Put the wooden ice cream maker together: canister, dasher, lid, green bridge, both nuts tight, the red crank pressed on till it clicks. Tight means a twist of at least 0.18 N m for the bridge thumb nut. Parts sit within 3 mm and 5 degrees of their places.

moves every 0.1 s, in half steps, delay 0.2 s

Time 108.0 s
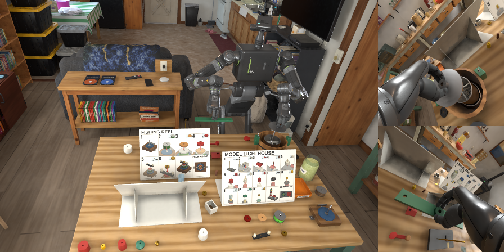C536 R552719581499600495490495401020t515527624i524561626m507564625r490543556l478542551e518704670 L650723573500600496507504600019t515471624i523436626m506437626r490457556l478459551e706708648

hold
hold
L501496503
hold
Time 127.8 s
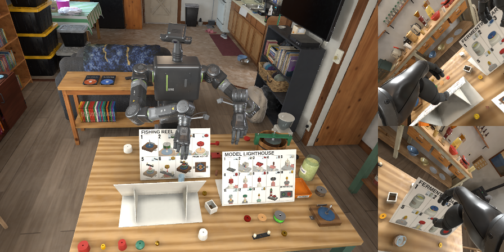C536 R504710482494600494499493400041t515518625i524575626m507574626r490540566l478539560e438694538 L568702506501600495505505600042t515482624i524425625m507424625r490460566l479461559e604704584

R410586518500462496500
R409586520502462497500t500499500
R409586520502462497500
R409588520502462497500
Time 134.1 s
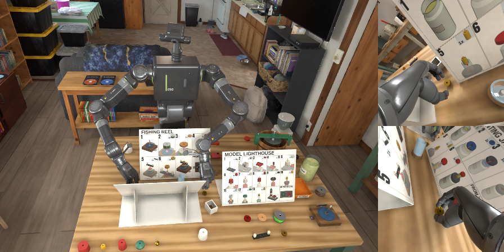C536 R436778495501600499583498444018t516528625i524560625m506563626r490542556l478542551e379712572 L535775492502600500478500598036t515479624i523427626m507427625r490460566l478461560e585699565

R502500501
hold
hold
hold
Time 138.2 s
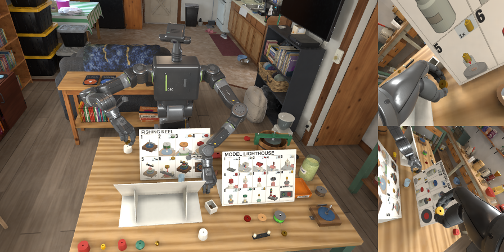C536 R436704494501600499583498444018t515529624i524560625m506563626r490543556l478542551e372686565 L537779489501600498482502598019t515471624i523437625m506438625r490459558l479460553e585701566

L487394537500502500500e533442504
L489392533r499499499l500499499e526436499
L490388529
L494388522
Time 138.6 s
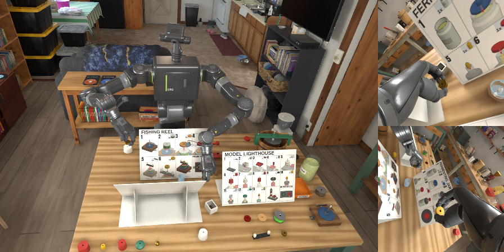C536 R436704495501600499583498444018t515529624i524560625m506563626r490543556l478542551e372686565 L535760495500600498483502598019t515471624i523437625m506438625r490458556l478459552e592692567

L495388516
L501386503e507438497
R503500502 L504388493e504436498
L511390478e495434492
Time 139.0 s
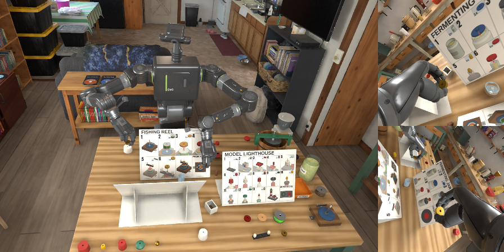C536 R436704494501600499583498444018t515529624i524560625m506563626r490543556l478542551e372686565 L533738499501600498483502599019t515471624i523437625m506438625r490458556l478458551e596681567

L515396467502498501500
L519406460
L519410458500498500500
L515434467
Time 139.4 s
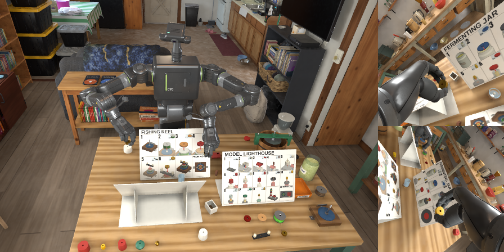C536 R436704494501600499583499444018t515529624i524560625m506563626r490543556l478542551e372686565 L534718496501600498483502599019t515471624i523437625m506438625r490458556l478458551e596670567

L512456479
L507478492
hold
hold
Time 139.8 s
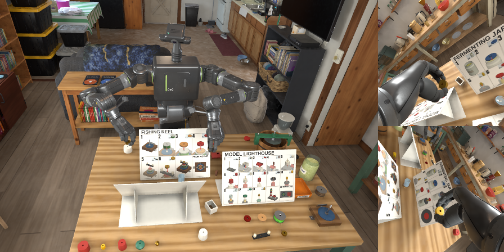C536 R436704494501600499583498444018t515529624i524560625m506563626r490543556l478542551e372686565 L537704489501600499482501598019t515471624i523437625m506438625r490458556l478458551e594664565

hold
B499502500
B498506500
Lt500487497r500499500 B495513500
B492520500
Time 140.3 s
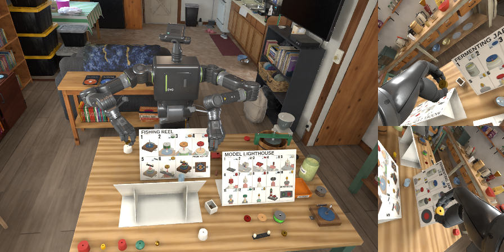C536 R436704494502600499583498444018t515529624i524560625m506563626r490543556l478542551e373686565 L537702488501600499482501598019t515471624i523437625m506438625r490458556l478458551e594664565

B489528500
L509500505 B487535501
B484541501
B482546501
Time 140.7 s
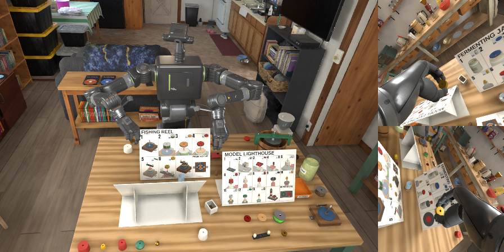C536 R443704498502600499583498444018t515529624i524560625m506563626r490543556l478542551e380686569 L544702492501600499482501598019t515471624i523437625m506438625r490457556l478458551e601664569

B480551500
B478557500
B477560501
B476563501
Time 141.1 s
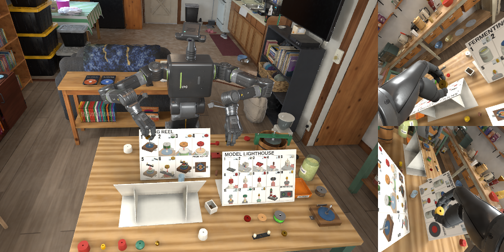C536 R461704508502600499583498444018t515529624i524560625m506563626r490543556l478542551e398686578 L563702502501600499482501598019t515471624i523437625m506438625r490457556l478458551e619664579

B474566501
B472570501
Lt500489497i499506499m500505498 B473570501
B474571501
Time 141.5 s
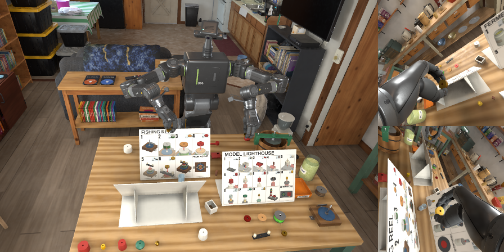C536 R489702524501600498583498444018t515529624i524560625m506563626r490543556l478542551e422686591 L590701519500600497481502598019t515471624i523437625m506438625r490457556l478458551e642664592

B474569501
B473569501
B474567501
B475566501
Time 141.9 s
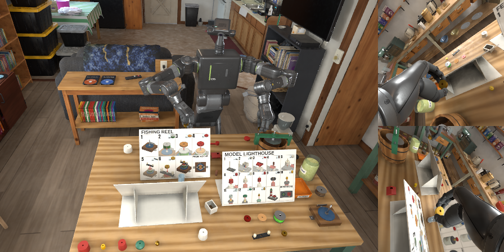C536 R511704538502600499583498444018t515529624i524560625m506563626r490543556l478542551e453687603 L612701533502600498482502598019t515472624i523437626m506438625r490457556l478458551e668665606

B476563500
B478558500
B479553500
B481548501
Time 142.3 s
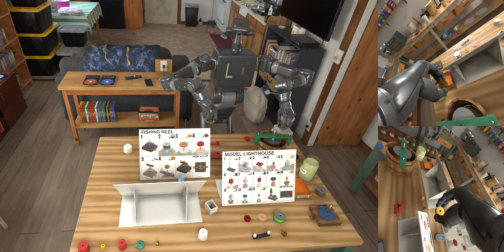C536 R544704550500600500583500445018t515529624i524560625m506563626r490543556l478542551e479687616 L645704545500600499481501598019t515472624i523437626m506438625r490457556l478458551e694665620

B483541501
B485536501
B488531500
B491525500
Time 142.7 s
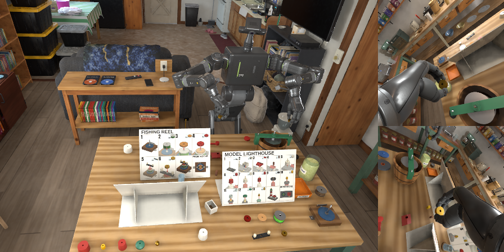C536 R559703563501600498583498444018t515529624i524560625m506563626r490543556l478542551e495686630 L660701558501600498481502598019t515472624i523437626m506438625r490457556l478458551e712663631

B494517500
B497509500
hold
hold
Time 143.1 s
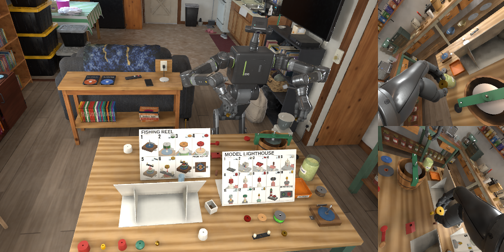C536 R571704567501600499583499445018t515529624i524560625m506563626r490543556l478542551e506686635 L672703562500600498481502598019t515472624i523437626m506438625r490457556l478458551e722664636

hold
hold
hold
hold
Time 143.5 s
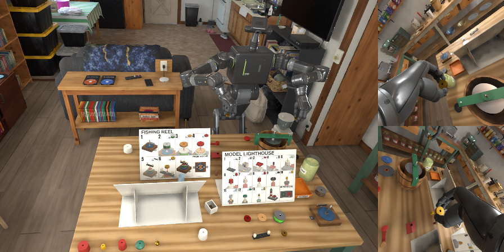C536 R569704567502600499583498444018t515529624i524560625m506563626r490543556l478542551e506686636 L671702562501600498481502598019t515472624i523437626m506438625r490457556l478458551e723664636

hold
hold
hold
hold
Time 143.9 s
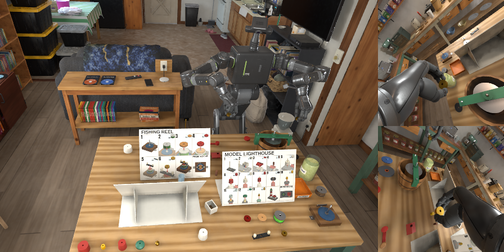C536 R571703568501600499583498445018t515529624i524560625m506563626r490543556l478542551e506686636 L672702563500600498481502598019t515472624i523437626m506438625r490457556l478458551e723664637

hold
R507510500500496500500 L506502509
R515518502499490502500 L513502524
R532532510499478502500 L529502548
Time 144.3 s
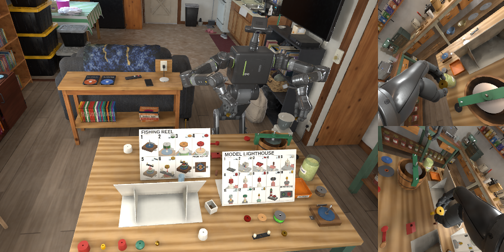C536 R570704567501600499583498445018t515529624i524560625m506563626r490543556l478542551e506686636 L672702562501600498481502598019t515472624i523437626m506438625r490457556l478458551e723664637

R547540515498470503500 L542502570
R559546519498464503500 L553502586
R564544522496462502500 L556502592t501488497i499507498m500506498
R565542520497460501500 L557504595t502487497e587498607
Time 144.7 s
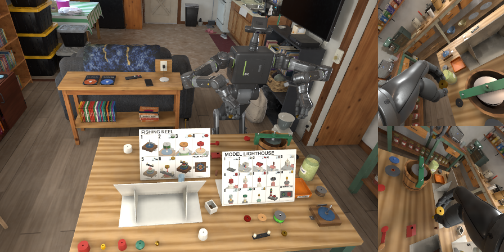C536 R576708570500600498589499455018t515529624i524560625m506563626r490543556l478542551e508689634 L677702571501600498481502598019t515472624i523437626m506438625r490457556l478458551e731664643

R564538518498460499500 L555504594
R561536511500460500500 L555502591
R561534507500460500500 L554502581
R562530502500460500500 L543502561
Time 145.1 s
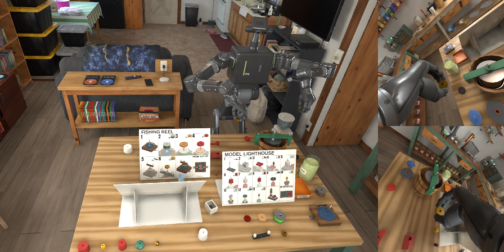C536 R589716574500600496598499479018t515529624i524560625m506563626r490543556l478542551e514693630 L688702590501600497481503598019t515472624i523437626m506438625r490457556l478458551e744664658

R561530500502460501500 L527504540
R559528496503460499500 L513502517
R556526492503460499500 L503502502
R553526490503460499500
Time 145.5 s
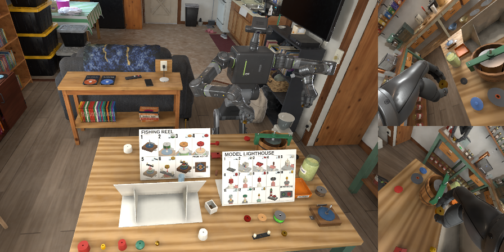C536 R601721576501600496600500506018t515529624i524560625m506563626r490543556l478542551e524697624 L697703603500600498481502598019t516472624i523437626m506438625r490457556l478458551e752666671

R554524488502460501500
R552526487502460501500
R552524487502460501500
R550524486503462499500
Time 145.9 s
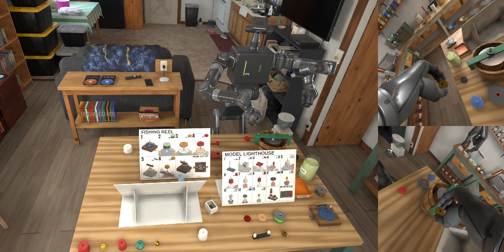C536 R612726575502600498595499532018t515529624i524560625m506563626r490543556l478542551e537698617 L698703604501600498481502598019t516472624i523437626m506438625r490457556l478458551e753666672

R546522486503466499500
R533518487502474501500
R522512490502482501500 Lt500487496i499508497
hold
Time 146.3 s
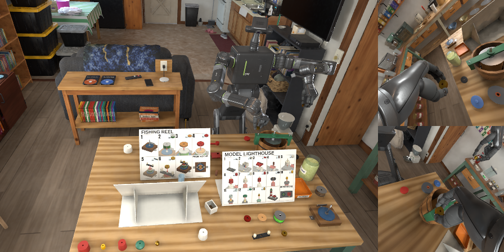C536 R622730574502600500584498555018t515529624i524560625m506563626r490543556l478542551e552696612 L698703604501600498481502598019t516472624i523437626m506438625r490457556l478458551e753666672

R503504495500496500500
hold
hold
R499504495
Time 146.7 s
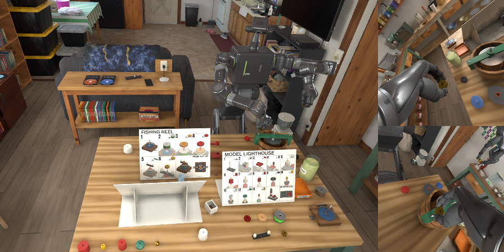C536 R625731573501600501579498561018t515529624i524560625m506563626r490543556l478542551e558695611 L698703604501600498481502598019t515472624i523438625m506438625r490457556l478458551e753666672

Ri499494498
hold
L497502493
L496502491
hold
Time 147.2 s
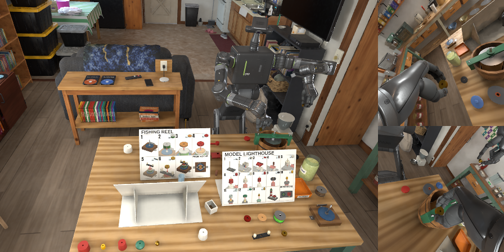C536 R625731573501600501579499562018t515529624i524559625m506563626r490543556l478542551e558695611 L698703604501600498481502598019t515472624i523438625m506438625r490457556l478458551e753666672

hold
hold
R497508493 L498502496
R495512492
R492520490
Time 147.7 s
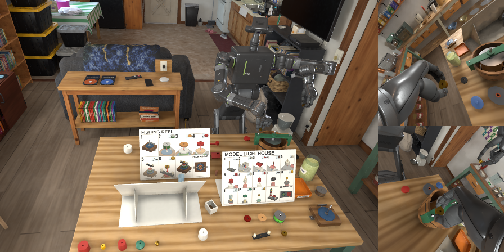C536 R625731573501600501579499562018t515529624i524559625m506563626r490543556l478542551e558695611 L697703603501600498481502598019t515472624i523438625m506438625r490457556l478458551e752666672

R492524490
R492524490
R494518491e495500501
R497514493 L498502496
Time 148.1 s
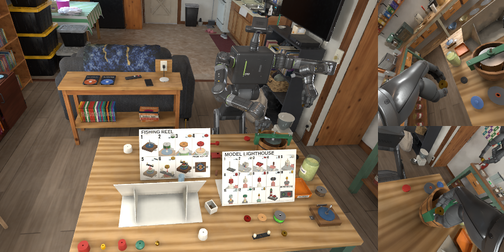C536 R623735573501600501579498562018t515529624i524559625m506563626r490543556l478542551e558696611 L697703603501600498481502598019t515472624i523438625m506438625r490457556l478458551e752666672

R500510493
R501508494
R501508494 Lt502487497i499507498
hold
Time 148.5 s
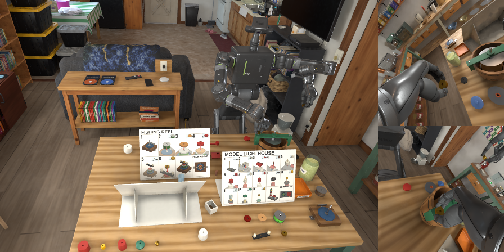C536 R623737572501600501579499561018t515529624i524559625m506563626r490543556l478542551e557696611 L697703603501600498481502598019t515472624i523438625m506438625r490457556l478458551e752666672

R500508496
hold
R499508495
hold
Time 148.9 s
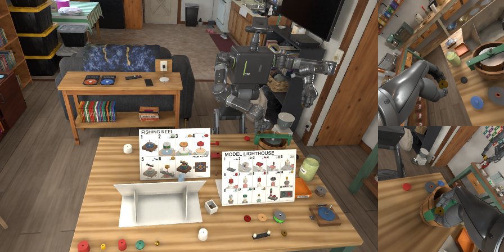C536 R623737572501600501579499561018t515529624i524559625m506563626r490543556l478542551e558696611 L697703603501600498481502598019t515472624i523437625m506438625r490457556l478458551e752666672

hold
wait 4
R497504489
hold
hold
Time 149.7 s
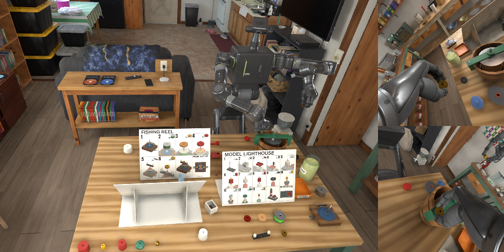C536 R623738572501600501579499562018t515528624i524559625m506563626r490543556l478542551e558697611 L697703603501600498481502598019t515472624i523437625m506438625r490457556l478458551e752666672

hold
R498506492
R498510492
R498512492
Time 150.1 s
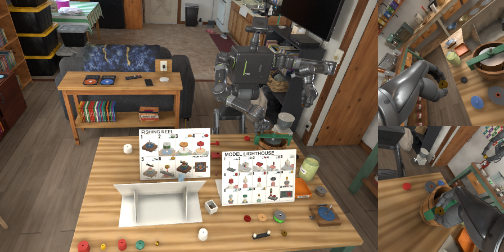C536 R623738572501600501579498562018t515529624i524560625m506564626r490543556l478542551e558696611 L697703603501600498481502598019t515472624i523437625m506438625r490457556l478458551e752666672

R497512493
R498508492
hold
hold
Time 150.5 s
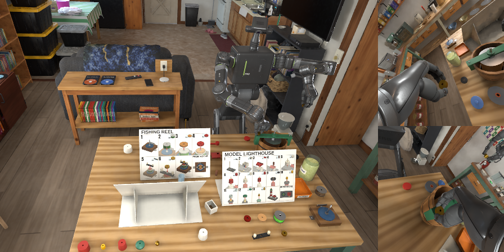C536 R623739572501600501579498562018t515529624i524560626m506564626r490543556l478542551e559697611 L697703603501600498481502598019t515472624i523437625m506438625r490457556l478458551e752666672

R498508492500518500500
R497508493500540500500t499513496i498493498m500491497
R497508493500572500500
R495508492500596500500t499512496i498494498
R495508492500610500500m500491497
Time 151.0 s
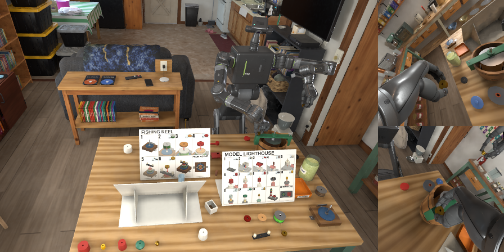C536 R623739572501600501585498553018t515529624i524560626m506564626r490543556l478542551e555698612 L697703603501600498481502598019t515472624i523437625m506438625r490457556l478458551e752666672

R495508492500612500500
R495508492500612500500t499511497
R494508494498610499500
R494508494498608499500e490524517
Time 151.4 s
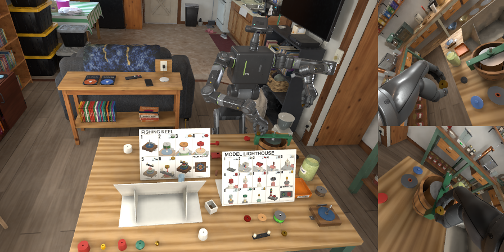C536 R624739572501600500600499491018t515530624i524561626m507564626r490543556l478542551e540704619 L697703604501600498481502598019t515472624i523437625m506438625r490457556l478458551e752666672

R494508494498610499500
R494508494500614500500
R493506496500618500500
R493506496500620500500
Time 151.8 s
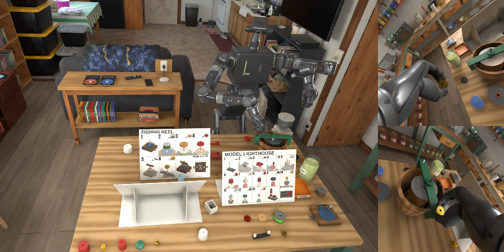C536 R624739572501600499570499428018t515529624i524561626m507564626r490543556l478542551e536708623 L698703603501600498481502598019t515472624i523437625m506438625r490457556l478458551e752666672

R493506496500618500500
R493506496499612502500
R494506499501600503500e608504484
R496506500502586501500e587472473
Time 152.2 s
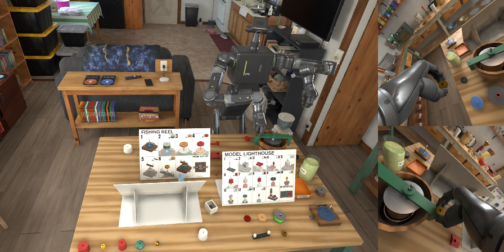C536 R624739571501600498501498400018t515529624i524561626m507564626r490543556l478542551e548714621 L698703603501600498481502598019t515472624i523437625m506438625r490457556l478458551e752666671

R497506501502576501500e557410448
R497508501502580501500e552360433
R494508499503590502500e568346441
R493506500503602502500e590368463
